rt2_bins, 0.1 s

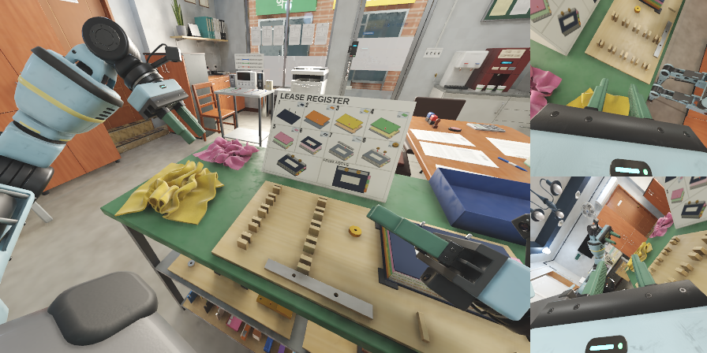R 461 -1 188, 18 97 15, 76 -4 -65, 45. L 476 397 222, 21 -57 -79, -93 -36 1, 36. Base. Head 32 35. Camera 226 46 379, 70 43 -57, 53 -85 0

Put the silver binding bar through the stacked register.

0 128 125 125 112 117 140 150 128 128 128 128 128 128 171 128 128 128 128 128
